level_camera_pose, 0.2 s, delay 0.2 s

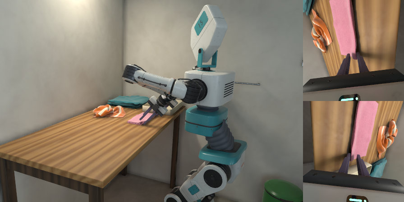R 52 459 1600, -60 76 24, -71 -65 28, 26. L -35 460 1399, -60 76 24, 71 65 -28, 26. Base. Camera 1290, 1 23 97, 100 -4 0
R513615650440576524429435528026 L491615600440576524571565472026 B500500500

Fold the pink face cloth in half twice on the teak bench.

R518611648440576524429435528026 L497611598440576524571565472026
